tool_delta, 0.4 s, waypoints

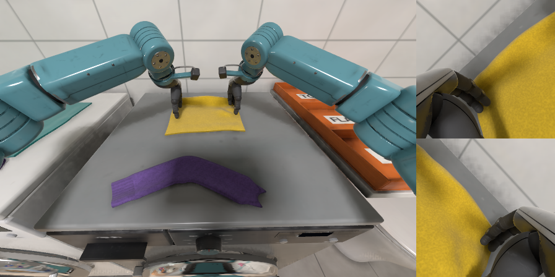R 94 238 466, 1 100 0, -9 0 100, 55, tips 15 13 124, 21 82 125, 4 83 125. L -108 237 442, 0 100 0, 8 0 -100, 57, tips 15 -11 124, 21 -83 125, 4 -83 125. Base. Head 0 40. Camera 260, 0 65 76, 100 0 0

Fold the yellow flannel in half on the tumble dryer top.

R500500501500500500502t500498500i500501500m500501500 L500500503501501501499t500500500m500500500 B501500500 E501500
